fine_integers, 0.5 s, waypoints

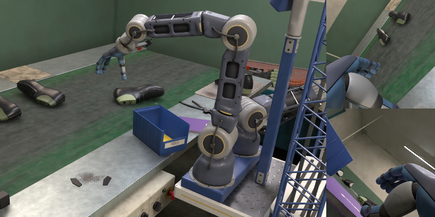R 410 -422 56, 79 37 -49, 44 21 87, 45, tips 13 11 104, 18 69 105, 3 69 105, -10 69 102. L 603 208 390, 0 0 -100, -100 0 0, 81, tips 13 10 103, 18 -89 104, 3 -89 105, -11 -90 102. Camera -235 1283 854, 46 -80 -39, -84 -53 9
40973,-42162,5625,12421,19637,11477,4542,1296,1069,10436,1759,6859,10548,322,6884,10497,-1043,6926,10225,60322,20758,39016,22214,-22197,-24,8060,1259,1028,10332,1776,-8899,10427,337,-8948,10526,-1057,-9013,10209

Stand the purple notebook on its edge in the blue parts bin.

42108,-41584,661,11635,18317,12832,4546,1309,1037,10438,1753,6820,10551,319,6812,10496,-1047,6941,10222,60349,20760,39013,22221,-22200,-14,8060,1259,1028,10332,1776,-8899,10427,337,-8948,10526,-1057,-9013,10209
